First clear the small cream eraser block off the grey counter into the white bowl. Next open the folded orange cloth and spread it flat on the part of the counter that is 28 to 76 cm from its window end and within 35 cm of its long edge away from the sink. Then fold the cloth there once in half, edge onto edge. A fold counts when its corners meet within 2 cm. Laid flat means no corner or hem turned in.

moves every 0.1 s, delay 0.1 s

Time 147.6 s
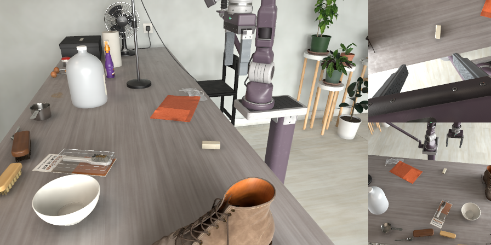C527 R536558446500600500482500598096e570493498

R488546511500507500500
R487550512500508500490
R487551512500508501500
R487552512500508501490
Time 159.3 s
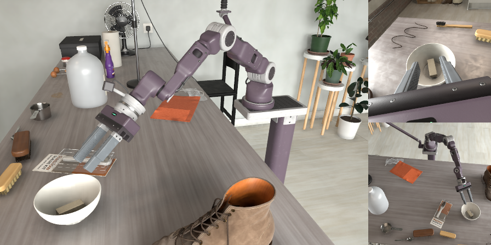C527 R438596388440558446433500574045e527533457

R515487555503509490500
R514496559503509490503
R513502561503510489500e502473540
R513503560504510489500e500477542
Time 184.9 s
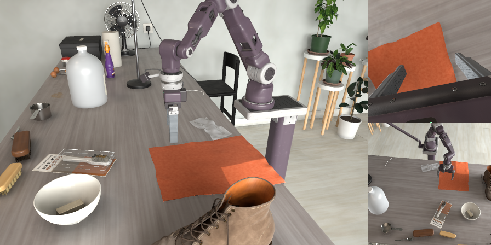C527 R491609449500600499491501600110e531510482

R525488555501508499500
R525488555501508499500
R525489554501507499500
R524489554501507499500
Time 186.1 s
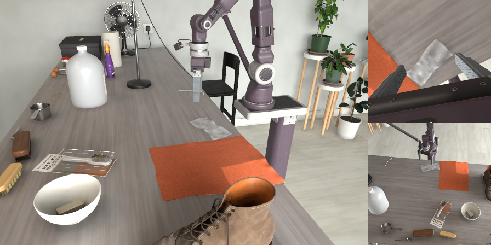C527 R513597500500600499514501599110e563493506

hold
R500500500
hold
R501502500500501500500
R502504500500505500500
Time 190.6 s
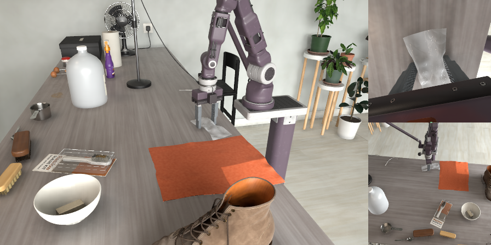C527 R522629498500600500589500545060e539503489

hold
hold
hold
hold
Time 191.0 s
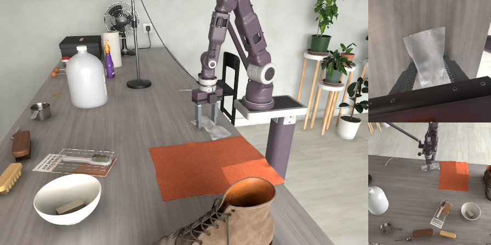C527 R522629498500600500589500545062e539503489

R500500500500500500497
hold
hold
hold
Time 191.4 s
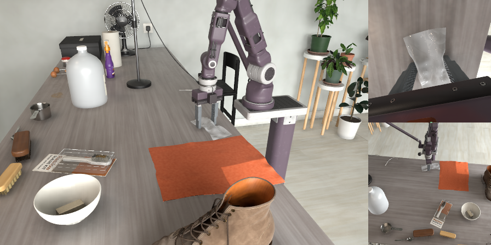C527 R522629498500600500589500545060e539503489

hold
hold
hold
R500500500500500500503
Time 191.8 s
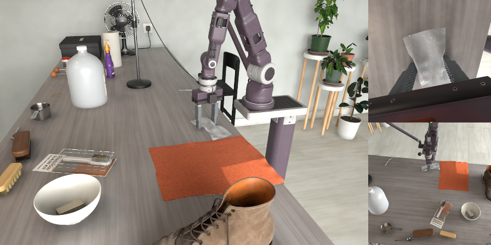C527 R522629498500600500589500545060e539503489

hold
hold
hold
R500500500500500500490
R500500500500500500490
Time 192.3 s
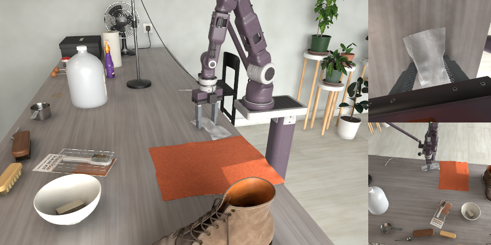C527 R522629498500600500589500545060e539503489

R500500500500500500490
R500500500500500500490
R500500500500500500490
hold
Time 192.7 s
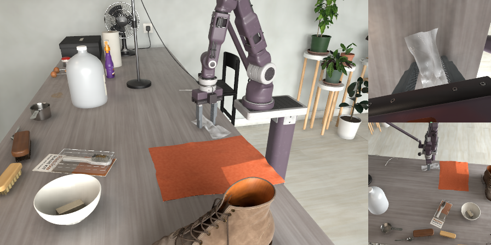C527 R522629498500600500589500545053e539503489

hold
hold
hold
hold
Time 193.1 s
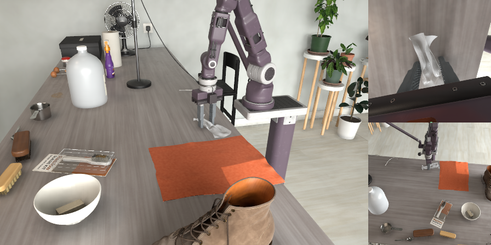C527 R522629498500600500589500545040e539503489

R500500501
R497499509
R494498519
R490498531
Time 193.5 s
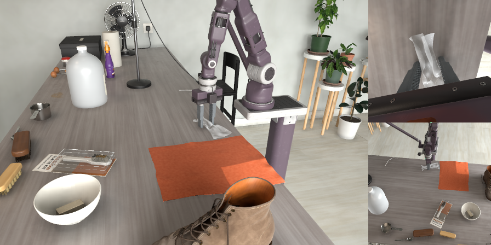C527 R522629499500600500589500545040e539503490

R489498540
R489498546500502500500
R491498547501504500500
R493499548501505500500
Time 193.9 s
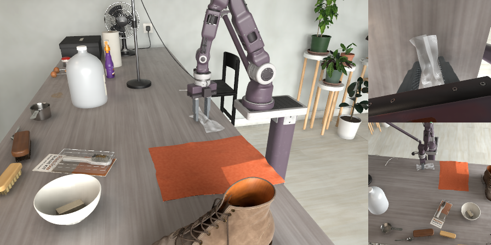C527 R518628513500600499590500544040e535503502

R495499548501506500500
R496500549501506500500
R496500549501506500500
R496500548501506500500
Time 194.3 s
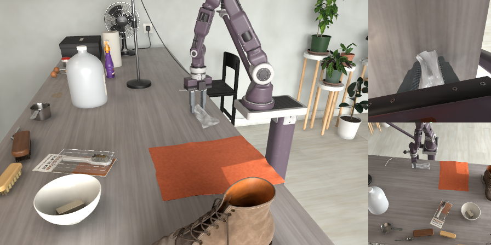C527 R515627533500600499593500537040e533504515

R496499548501506500500
R495499548501506500500
R495499548501506500500
R495500548501506500500
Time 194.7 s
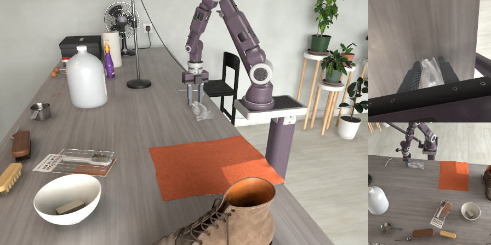C527 R513627552500600499596500529040e532506528

R496500548501506500500
R496501549501505500500
R497501549501504500500
R497502547
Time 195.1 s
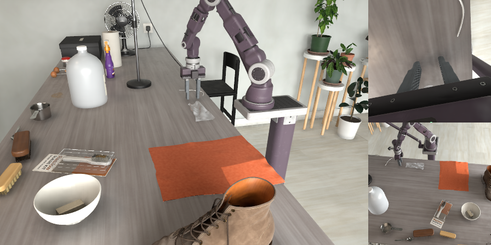C527 R512627571500600499598500521040e531511539

R498503546
R498503537
R498502527
R499501516
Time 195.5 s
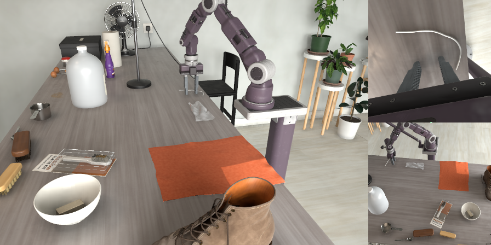C527 R511628588501600499598500520040e531517550

hold
hold
hold
R500490497
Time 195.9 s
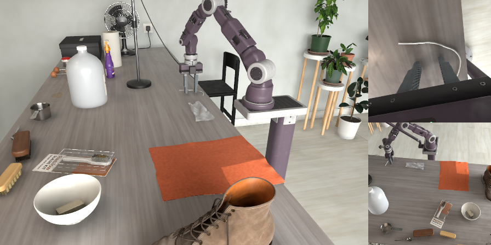C527 R511628593500600499598500520040e531519552

R501479493
R502467486
R503461478500500500497
R505464465
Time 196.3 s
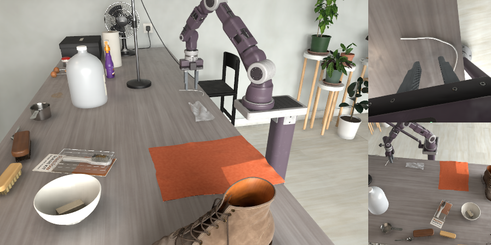C527 R511621590500600500598500520040e533514548

R506472454
R507481447
R507488443499500500500
R507492443499500500495
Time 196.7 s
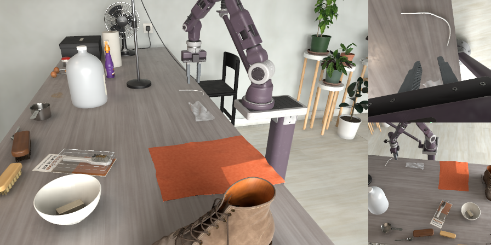C527 R513609574500600501598500520037e541503533

R507492444499500500493
R506493450
R505495460
R503497477
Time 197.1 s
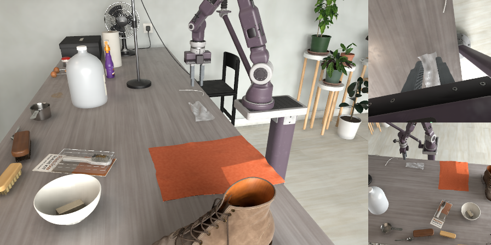C527 R516605552499600502598501520030e550497519

hold
hold
hold
R500510495
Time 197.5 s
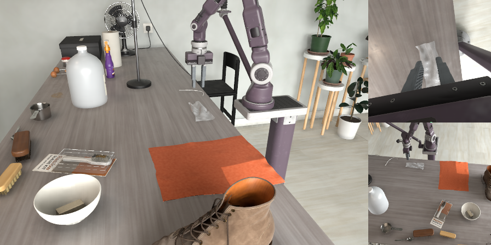C527 R517604546499600501598500520030e553496517

R500521491
R501532487499499499500
R501537485
R501536487
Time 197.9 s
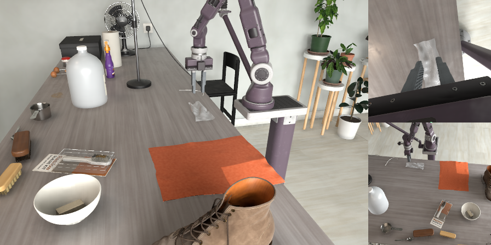C527 R517612543500600500598500520030e547497517

R501530492
R501523497
R500518499
R500513500
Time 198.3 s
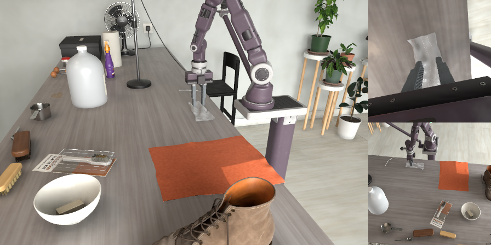C527 R517625540501600500598500521030e536503519

R500510500500500500497
R500505500500500500496
R500502500500500500508
hold
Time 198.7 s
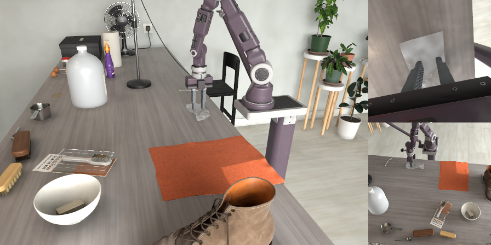C527 R517629539500600500598500521030e532505521

R500501500
hold
hold
hold
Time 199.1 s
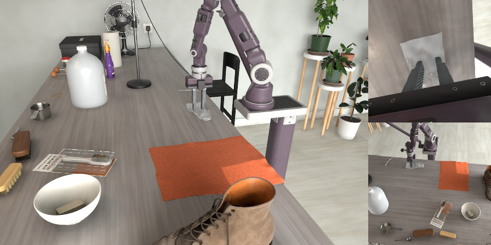C527 R517629539500600500598500520028e532505521

hold
hold
hold
hold
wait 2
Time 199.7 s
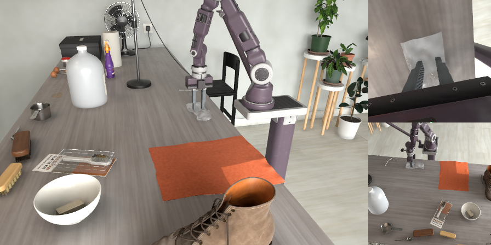C527 R517629539500600500598500520028e532505521

hold
R499501505
R498501514
R497501524
R497501532500500500500
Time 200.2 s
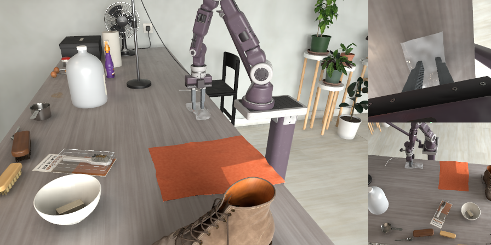C527 R517629543500600500598500521028e532505522

R497501537
R497501538
R496501538501499500500
R496501539
